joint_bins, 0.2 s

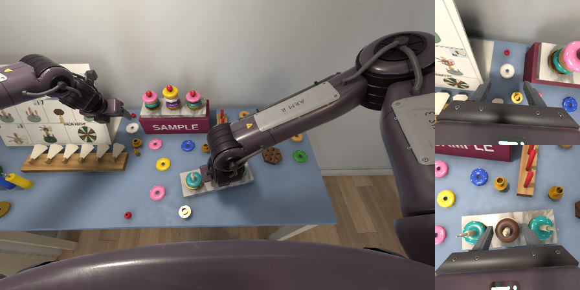R joints 96 14 -118 118 -63 -32 -2, 402 -9 64, 41 9 -91, 22 -98 0, 62. L joints 104 59 -120 93 -51 -8 -56, 602 345 123, 43 0 -90, 2 -100 1, 70. Torso joints 755. Base. Head -2 56. Camera 127 -1 633, 55 -2 -83, -4 -100 0

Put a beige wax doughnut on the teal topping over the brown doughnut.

133 128 129 131 126 131 132 143 128 128 128 128 128 128 128 162 128 128 128 128 128 128
